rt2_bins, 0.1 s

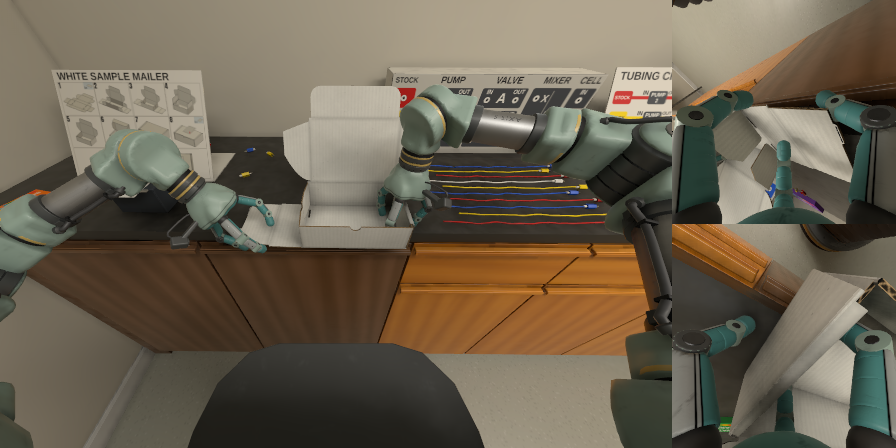R 502 -141 17, 0 6 -100, -1 100 6, 70, tips 0 -42 147, 38 23 147, -36 23 147. L 449 176 16, 0 -58 -82, 1 82 -58, 74, tips 0 46 146, 38 -22 147, -38 -22 146. Base. Head 0 43. Camera 106 1 380, 73 0 -68, 0 -100 0

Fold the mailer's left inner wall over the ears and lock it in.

0 128 128 128 128 128 128 120 128 128 128 126 127 128 129 127 128 128 128 129 128 128 128 123 128 128 128 128 128 128 128 128 128 128 128 128 128 128
